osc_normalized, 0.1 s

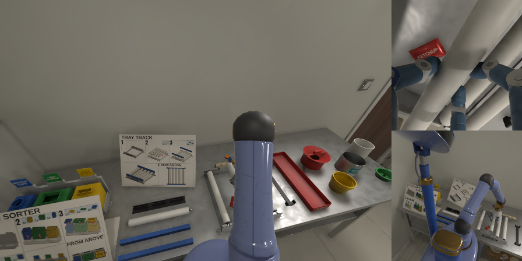R 449 -207 96, 0 0 -100, 0 -100 0, 32, tips 0 -29 146, 16 14 144, -18 13 144. Base. Camera 25 131 827, 77 -18 -61, -23 -97 0

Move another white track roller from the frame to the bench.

[-0.023, 0.105, 0.060, 0.000, -0.002, 0.079, 0.75, 0.000, 0.000, 0.000, 0.000, 0.000, 0.000, 0.000, 0.000, 0.000, 0.000, 0.000, 0.000]
